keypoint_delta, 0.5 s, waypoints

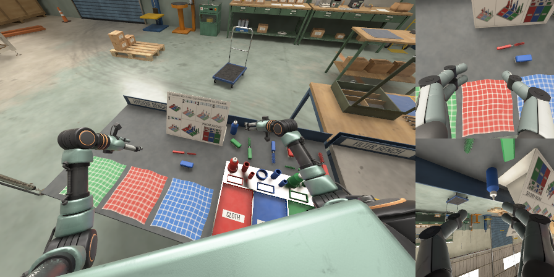R 266 585 563, -26 65 72, -94 1 -34, 62, tips 0 -40 145, 12 38 147, -12 39 147. L -355 546 379, 21 85 49, 92 0 -40, 61, tips 0 40 145, 12 -38 146, -12 -39 146. Base. Head -12 52. Camera 793, 0 79 61, 100 0 0

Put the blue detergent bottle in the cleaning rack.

R504499497504500501495500498i500500500m500500500 L504497497504501498495500502t500500500i500500500m500500500 B513512526
